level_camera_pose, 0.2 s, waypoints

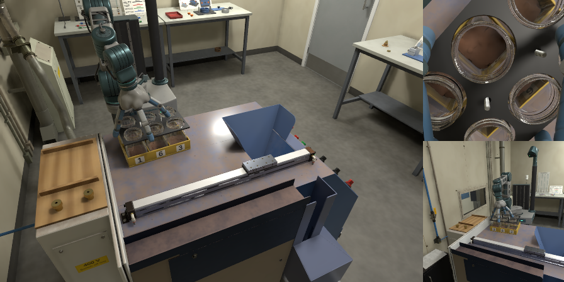R -250 579 841, 13 99 8, 46 1 -89, 160, tips 0 -94 157, 98 0 156, 0 94 157, -104 0 153. Base. Camera 696, 1 62 79, 100 -1 0
R438645460513599508546501411160t500500500i500500500m500500500r500500500 B500500500

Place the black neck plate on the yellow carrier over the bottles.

R438642460t500501500m500498501r501500500
